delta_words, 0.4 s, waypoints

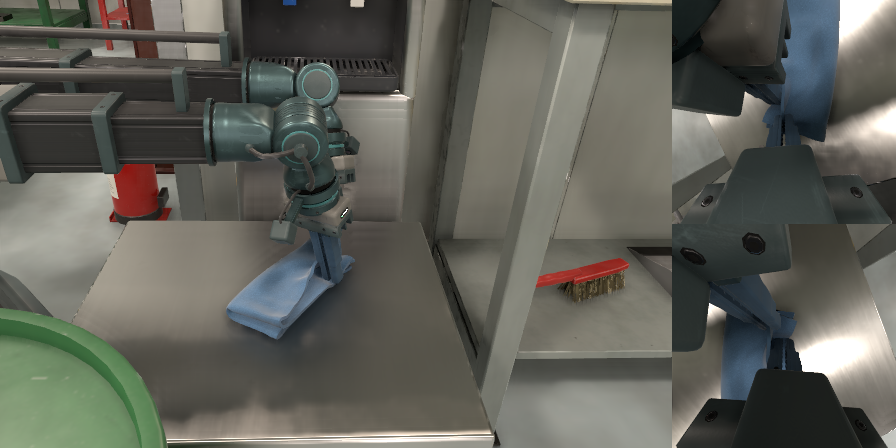R 8 459 620, 18 97 17, 85 -6 -52, 4. L 6 445 661, 11 91 -39, -89 26 37, 3. Camera 909, 2 52 85, 100 -3 0

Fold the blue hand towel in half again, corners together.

R down 1 away 1 tipaway 0 open 3 L up 2 near 1 tipaway 1 cw 1 tipright 4 open 2
